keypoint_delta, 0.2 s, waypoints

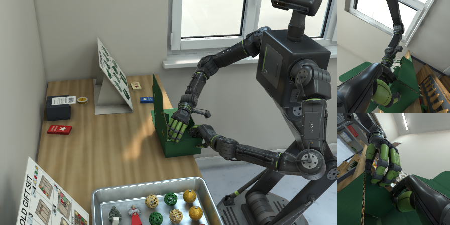R 52 912 1328, -38 72 -58, -1 -63 -77, 1, tips 11 47 121, 21 62 127, 4 63 127, -12 52 121, -27 54 109. L 142 916 1336, -53 72 45, 11 58 -81, 28, tips 16 -23 124, 20 -63 122, 4 -69 124, -12 -69 122, -27 -70 109. Base. Camera 1791, 1 51 86, 100 -2 0

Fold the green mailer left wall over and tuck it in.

R498515499504503504504510510t504499502i499490497m501491498r500500500l500499500 L499504500499498505500503497t499498500i501495503m499500501r500501500l500500500 B500500500
